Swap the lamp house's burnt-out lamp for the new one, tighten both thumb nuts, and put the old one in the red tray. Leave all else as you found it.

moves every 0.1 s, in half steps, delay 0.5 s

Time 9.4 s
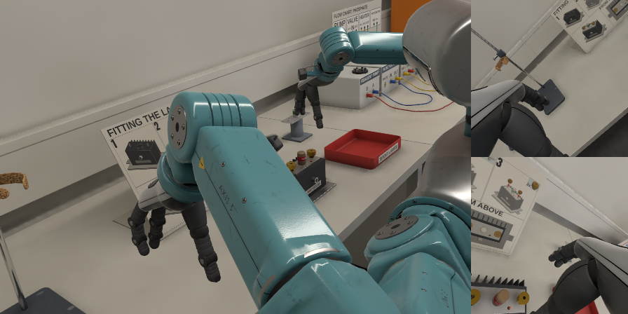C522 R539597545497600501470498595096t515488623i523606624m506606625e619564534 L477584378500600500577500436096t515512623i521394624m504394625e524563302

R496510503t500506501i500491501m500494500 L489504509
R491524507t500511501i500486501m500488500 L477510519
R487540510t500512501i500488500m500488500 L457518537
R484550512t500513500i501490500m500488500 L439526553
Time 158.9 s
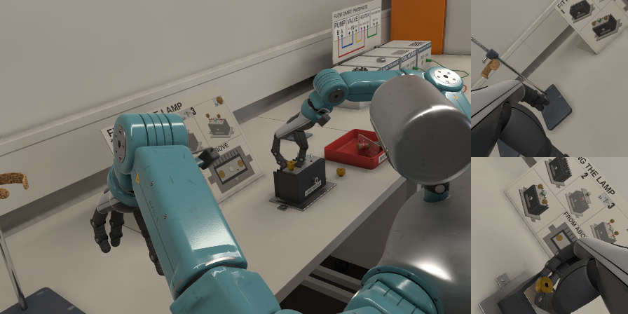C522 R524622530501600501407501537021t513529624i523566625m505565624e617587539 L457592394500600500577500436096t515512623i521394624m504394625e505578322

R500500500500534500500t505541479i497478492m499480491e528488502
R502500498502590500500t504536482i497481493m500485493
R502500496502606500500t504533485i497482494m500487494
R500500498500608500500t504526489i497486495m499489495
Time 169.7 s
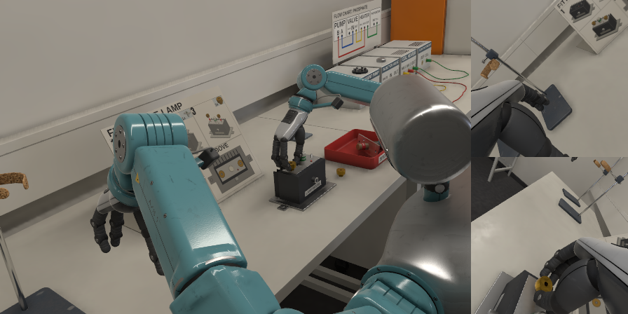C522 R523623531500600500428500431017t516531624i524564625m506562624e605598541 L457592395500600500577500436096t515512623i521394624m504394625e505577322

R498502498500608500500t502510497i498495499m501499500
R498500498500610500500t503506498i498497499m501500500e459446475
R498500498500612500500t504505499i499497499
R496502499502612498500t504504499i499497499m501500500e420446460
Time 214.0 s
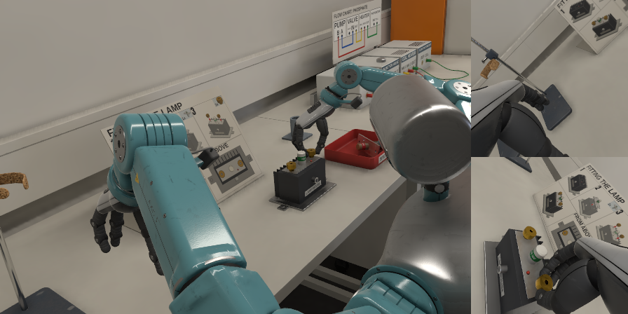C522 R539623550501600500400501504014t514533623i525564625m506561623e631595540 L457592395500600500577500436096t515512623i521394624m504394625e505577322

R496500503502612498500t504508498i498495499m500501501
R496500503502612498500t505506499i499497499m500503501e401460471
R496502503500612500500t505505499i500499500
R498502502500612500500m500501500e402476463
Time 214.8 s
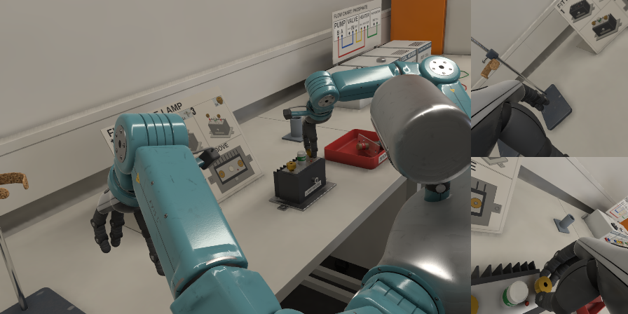C522 R539623549500600500508500600018t512529624i523563625m506562624e610577533 L457592394500600500577500436096t515512623i521394624m504394625e505577322

R502502500500386500500t499499499i500503500m500502500
R502500500500386500500t499501499i500501500m500501500
R504500501500386500500m500501500
R502500500500388500500t499501500
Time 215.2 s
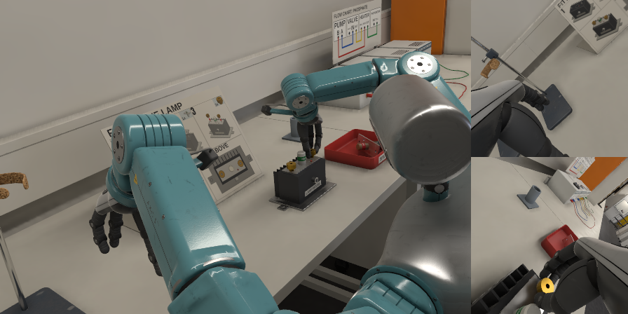C522 R539623550500600500541500591020t514528624i523562625m506563625e601573529 L457592394500600500577500436096t515512623i521394624m504394625e505577322

R502500500498388500500
R502502500498390500500t501500500i500501500m500501500
R502502502500392502500t503504501m500499501e507530509
R502500502500394502500t504512498i500494499m500496499
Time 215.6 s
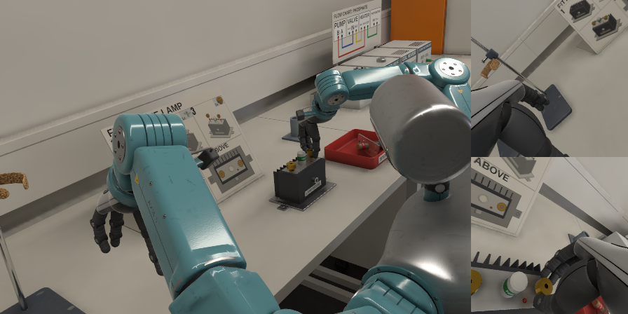C522 R539623550500600500462500592024t513526624i523565625m506564624e621581536 L457592394500600500577500436096t515512623i521394624m504394625e505577322

R500498500500432502500t505529489i498485495m500487494
R500500498498514500500t506540478i497476491m499480490
R501498496498580500500t505533483i497480492m499486493
R499498496500604500500t505527488i497481494m500489496e514470488
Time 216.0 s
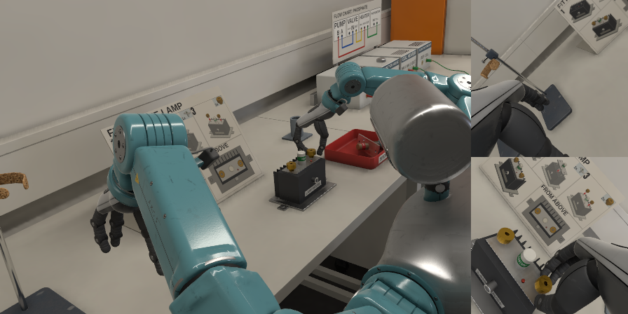C522 R539623550501600500406501535024t512527624i523566625m506565624e632593539 L457592395500600500577500436096t515512623i521394624m504394625e505577322

R496498498502608500500t505520492i498485496m501493498
R496498498502610500500t504513496i499489498m501497500
R496498499502612502500t504508498i499493498m500499500e445446485
R496498499502614502500t504505499i498495499m500501501
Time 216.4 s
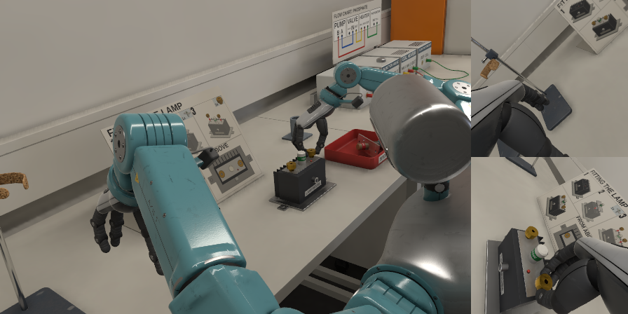C522 R539623550501600500400501497014t514534623i524565625m506560623e631595540 L457592395500600500577500436096t515512623i521394624m504394625e505577322

R496498499502614500500t505504499i498497499m500502501e410446476
R496500501502614500500t505503500m500503501
R496500503502614500500t505502499i500498499e397462467
R496500503502614500500t504503500i500499500
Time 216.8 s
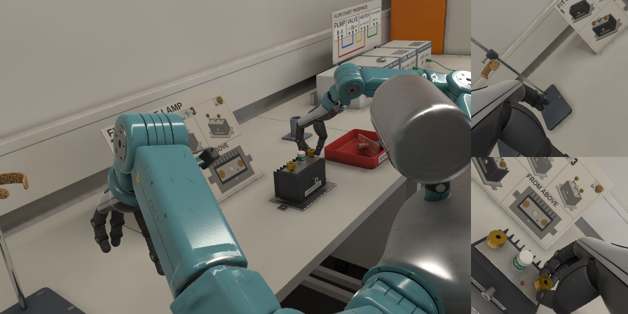C522 R540623550501600499426501568014t513533623i525564625m506560624e629588538 L457592395500600500577500436096t515512623i521394624m504394625e505577322

R498498502502600498500t504506499i500499500m500499500e413488469
R500500502502558498500t503511498i500498500m500497499
Rt502513496i500497499m500496498
R502498502502504500500t501509497
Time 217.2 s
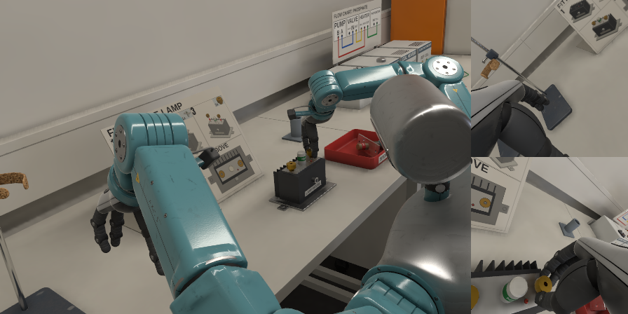C522 R540623549500600499500501600018t513529624i523563625m506562625e612578534 L457592394500600500577500436096t515512623i521394624m504394625e505577322

Rt501507498i499499499m500498499
hold
R501498504502486500500t501506499i500499500
R501498504502444500500t500502500i501499500m500499500e547492510
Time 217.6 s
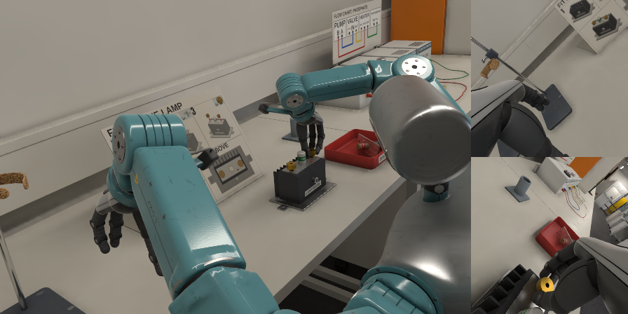C522 R539623549500600499561501579018t516529624i524563625m506563625e596574528 L457592394500600500577500436096t515512623i521394624m504394625e505578322

R502498502500408502500t500499500i501500500m500501500
R504498501500392502500i500502500m500502500
R502498500500386500500t499499499i500503500m500503500
R500498500502386500500t499498499i500503500m500503500
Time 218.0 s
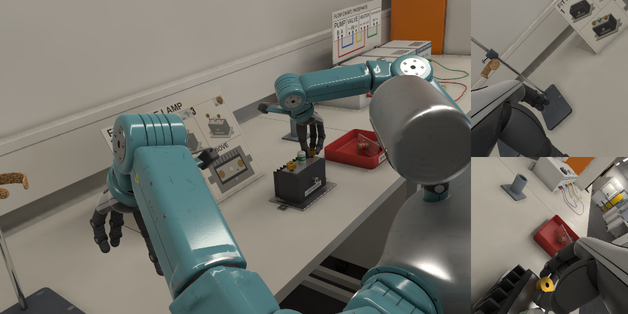C522 R539623549500600499562500578018t516529624i523563625m506563625e595574528 L457592394500600500577500436096t515512623i521394624m504394625e505578322

R500498500502386502500t499500500i500501500m500501500
R502500500500386502500
R502500502500388502500i500501500
R500500502500390502500m500501500
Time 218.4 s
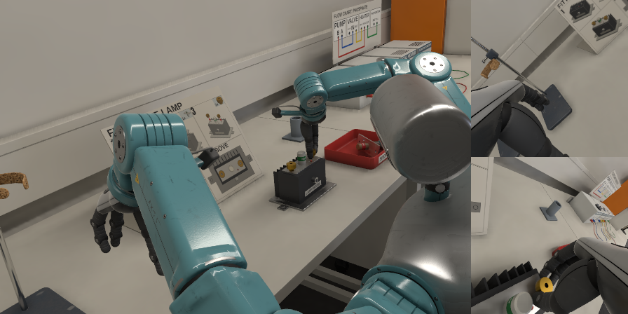C522 R539623549500600499511501599021t516527625i524563625m506564625e609575532 L457592394500600500577500436096t515512623i521394624m504394625e505577322

R500500502500392502500t500503500m500498500
R500498502500394502500t500507499i499498500
R500498502500408502500t500502500i500499500m500499500e479514507
R500500502500480502500t500506498i499498499m500498499
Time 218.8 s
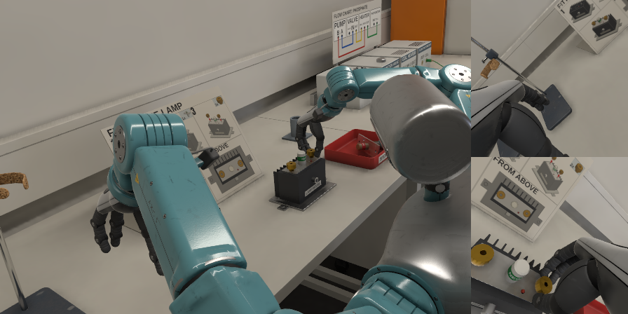C522 R539623549501600500434501575024t515526624i524566625m506566625e627587538 L457592395500600500577500436096t515512623i521394624m504394625e505577322

R500500500500560500500t501520493i499491497m500491496
R500500498502598500500t503532487i498485496m500486494
R498498500502606500500t505534484i498482494m499485493e504466488
R496498499500608502500m499485493
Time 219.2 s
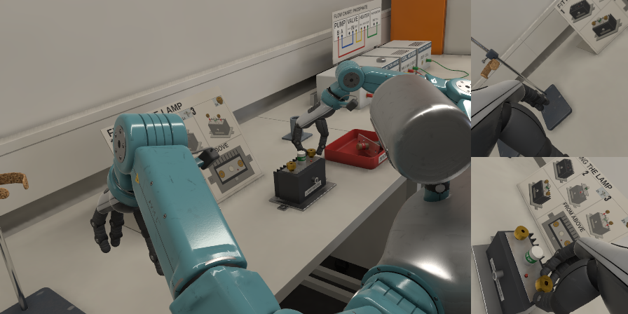C522 R539623550501600500400501505021t515530624i524567625m506565625e631595540 L457592395500600500577500436096t515512623i521394624m504394625e505577322

R496500499500610502500t505530487i497485495m500488495
R496500501502612500500t506525490i497488496m501492497e434444483
R496500501502612498500t506519494i497492498m500495499
R496500501502612498500t506514496i498495499m500498500e405450474
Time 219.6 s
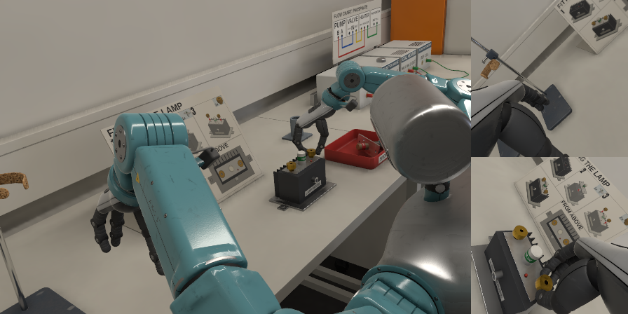C522 R539623550501600500404501527016t514533623i524565625m506562624e632594540 L457592394500600500577500436096t515512623i521394624m504394625e505577322

R496500503500612500500t506509497i498497499m500499500
R496500503500614500500t507507498i499499499m500501500
R496502503500608498500t506506499i500499500e406476462
R496500503502538498500t502503500i501500500
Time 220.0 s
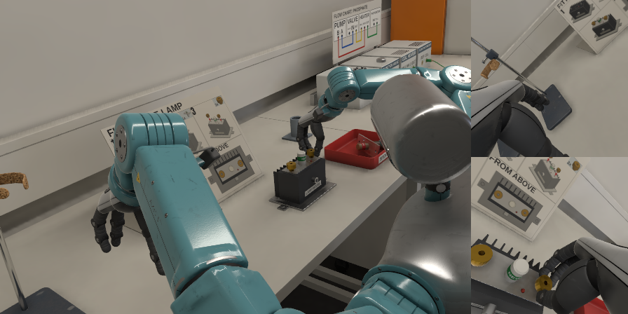C522 R540623549500600499453501588014t512532623i525563625m506560623e624584537 L457592394500600500577500436096t515512623i521394624m504394625e505577322

R498500504502450498500t499501500m500499500e540486501
R502500502500402500500t499500500i500501500m500499500
R502500500498388500500t499500499i500503500m500501499
R500502500498386500500t499500499i500503500m500502500e598554539
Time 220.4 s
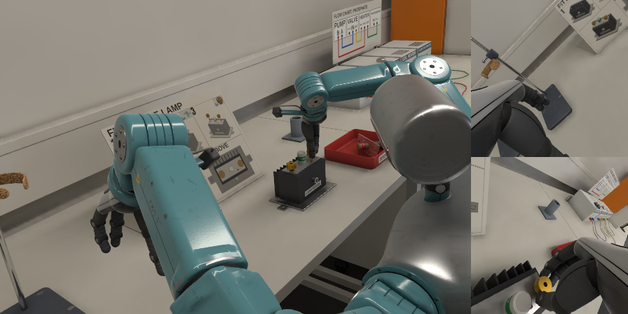C522 R539623549499600499533501594017t512530624i523563624m506561624e604577532 L457592394500600500577500436096t515512623i521394624m504394625e505577322

R502502502500386500500
R504500501500388500500m500501500
R502500500500388500500i500498500
R500500500500388500500t501499500i500499500m500501500
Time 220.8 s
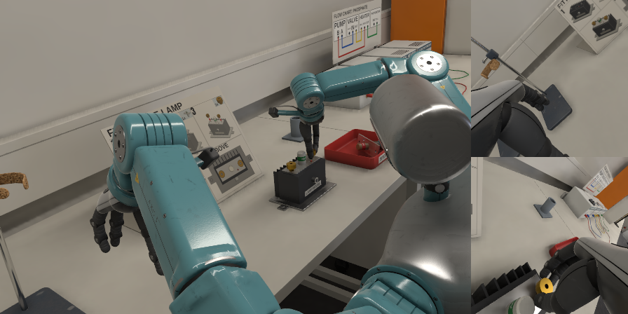C522 R539623549500600500519500598020t513527625i524564625m506562625e607574531 L457592394500600500577500436096t515512623i521394624m504394625e505577322

R502500502500390500500t503500501i500501501m501501501e525538509
R502500502498392502500t503502501i500500501
R502500502498394502500t503516496i499494498m500494498
R500500502500448502500t504534486i497483494m499484493
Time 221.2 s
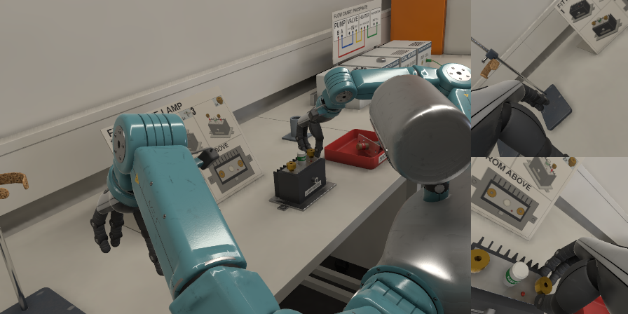C522 R539623550501600500440500580023t512527624i524567625m506564624e626586537 L457592395500600500577500436096t515512623i521394624m504394625e505578322

R500500500500532500500t505538480i497479492m499481491e515490494
R500498498500588500500t504530486i498483494m499488494
R498498498500604500500t504523491i498485496m499490497
R496498498500608500500t504519493i497488497m499492497
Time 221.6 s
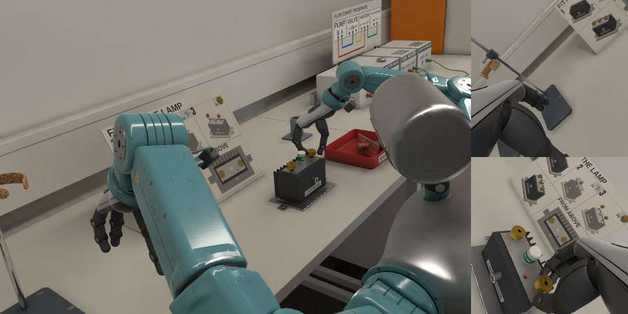C522 R539623550501600500401501512024t514527625i524567626m507565625e632594540 L457592394500600500577500436096t515512623i521394624m504394625e505577322

R496498499502610500500t504515495i497491498m500495498e463450487
R496500499502612500500t504511497i498494498m500497499
R498500502502614500500t504508498i499496499m501500500
R498500502502614500500t504505498i499497499m500501500e410448476
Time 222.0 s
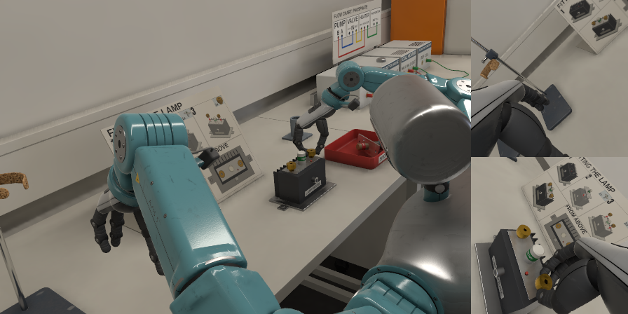C522 R540623550501600500400501509014t514534623i525565625m507561624e632594539 L457592395500600500577500436096t515512623i521394624m504394625e505578322

R496500501502614500500t503504499i499499500m500502501
R496500503502612498500t503506499e397468469
R496500503502612498500t504512497i500496499m500498499
R498500502502572498500t502508498i500498499m500498499e437486474
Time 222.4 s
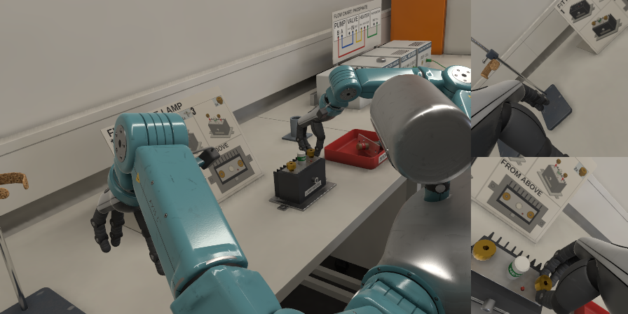C522 R540623549501600499445501584015t513532624i524564625m506561624e625585537 L457592394500600500577500436096t515512623i521394624m504394625e505577322

R498500504502486498500t501501500i500501500m500499500
R499500506502418500500t501499500i500502500m500501500
R501500504500392502500t501498500i500502500m500502500e595516528
R502500500500388500500t500499499i500503500
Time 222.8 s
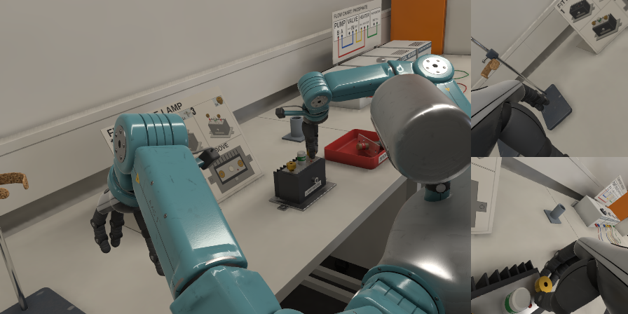C522 R539623549500600499525501597019t513529624i523564625m506562625e606576532 L457592394500600500577500436096t515512623i521394624m504394625e505577322

R502500500500386500500t499499499i500503500m500503500e594558534
R500502500500386500500t500501500i500499500m500500499
R502502502500388500500i500499500m500501500
R502498500500388502500t502504501i500497501m500497501
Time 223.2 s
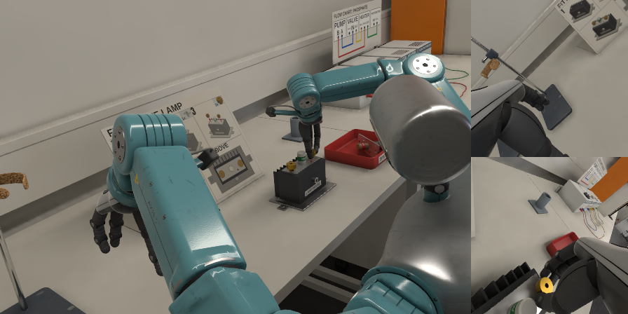C522 R539623549500600500527500596021t514528624i523564625m506563625e605575531 L457592394500600500577500436096t515512623i521394624m504394625e505578322

R502498502500390502500t501504500i500497500e535540509
R499500504500392502500t501504500i500496500
R500500502500394502500t502513496i499494498m500496498
R500500502500420502500t503528489i498486495m500488494
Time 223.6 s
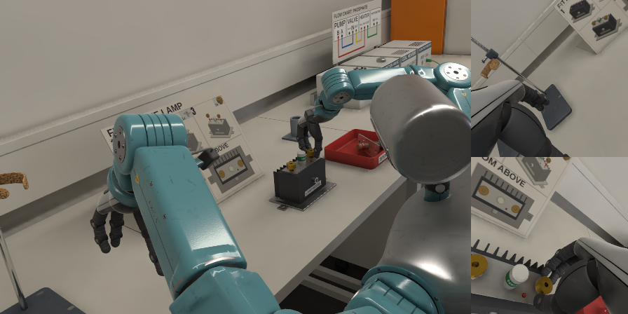C522 R539623550501600499447501585025t514526624i523567625m506565624e624585537 L457592395500600500577500436096t515512623i521394624m504394625e505578322

R500500502500498502500t504536483i497482493m499484492
R500500500500570500500t503533485m499486493e521482491
R500500500502602500500i498482494m500485493
R498500500502606500500t502530487i498483494m500487494
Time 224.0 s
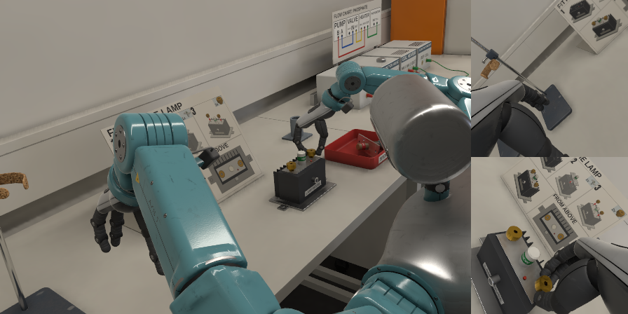C522 R539623550501600500402501520019t515529624i524565626m506563625e632594540 L457592395500600500577500436096t515512623i521394624m504394625e505577322

R498500500500608500500t502528488i498485495m500488495
R498500502500612500500t502524491i497488496m499490496e449448487
R498500502500612500500t503520493i498490497m500492497
R498500502502612500500t503517495i498492498m500494498e414444477
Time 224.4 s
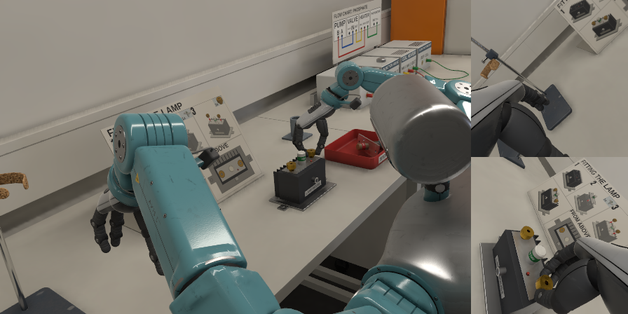C522 R539623550500600500401501511015t516533624i523564625m505561624e632595540 L457592394500600500577500436096t515512623i521394624m504394625e505577322

R498500504502612500500t502515495i499493498m500495498
R498500504500614498500t503514496i499495498m500496498
R498502504500614498500t503513497i499496499e397474467
R498500502500604498500t504514496e408474460
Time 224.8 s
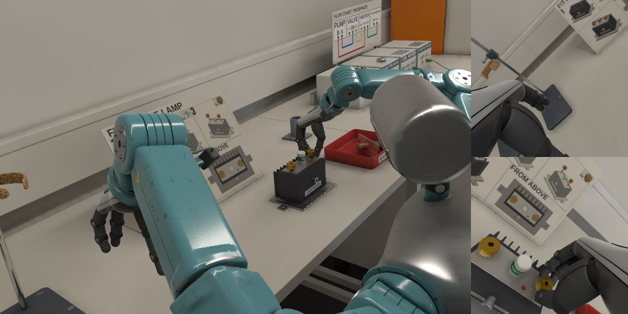C522 R539623549500600499439501579015t514532624i524563625m506561624e627586538 L457592394500600500577500436096t515512623i521394624m504394625e505577322

R498500502500566498500t505519494i499495499m500495498
Ri499494498m500494498
R499500504500504500500t506520494i499492498m500492498
Rm500492497
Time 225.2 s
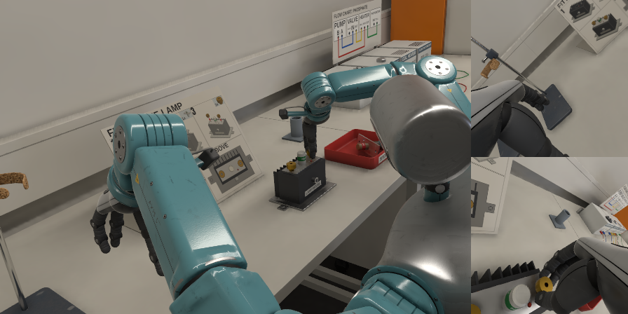C522 R539623549499600499517501599017t513530624i524562625m506561625e608577533 L457592394500600500577500436096t515512623i521394624m504394625e505577322

R499500504500498500500t505516496i499494499m500494498
R499500504500488500500t501505499i500498499m500498499
R499500504500474500500t500500499i500501500m500501500
R500500502498442500500t500499500i500502500m500502500e549496512
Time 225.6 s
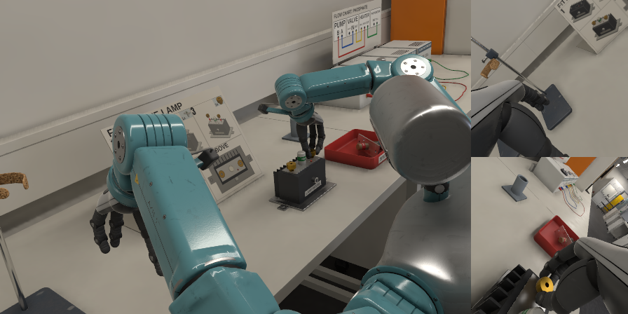C522 R539623549500600500562500578017t512531624i524562625m506562625e595574528 L457592394500600500577500436096t515512623i521394624m504394625e505577322

R500502502498410500500t500503500i500501500m500500499
R502500500498396500500t500502500i500501500m500500499
R502500500498394500500t503503499i500499500m501499500
R502500500500394500500t503514497i499495499m500497499
